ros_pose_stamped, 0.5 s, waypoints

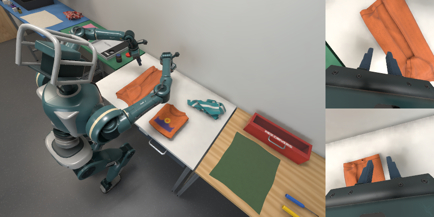R 706 -81 888, 49 16 -86, 8 -99 -14, 34. L 578 101 924, 24 -18 -95, -67 -74 -3, 34. Base. Camera -128 -610 1690, 51 33 -80, 63 -77 9
right_pose: {position: {x: 0.7064, y: -0.0811, z: 0.8881}, orientation: {x: -0.963, y: -0.021, z: -0.258, w: 0.076}}
right_gripper: {position: 0.0341}
left_pose: {position: {x: 0.5778, y: 0.1006, z: 0.9238}, orientation: {x: 0.921, y: -0.358, z: 0.145, w: 0.040}}
left_gripper: {position: 0.0336}
base: {forward: 0.0000, left: 0.0000, turn_left: 0.000}

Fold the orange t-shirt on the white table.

right_pose: {position: {x: 0.7090, y: -0.0963, z: 0.8877}, orientation: {x: -0.962, y: -0.026, z: -0.260, w: 0.074}}
left_pose: {position: {x: 0.6760, y: 0.0940, z: 0.8945}, orientation: {x: 0.970, y: -0.077, z: 0.229, w: 0.032}}
left_gripper: {position: 0.0344}
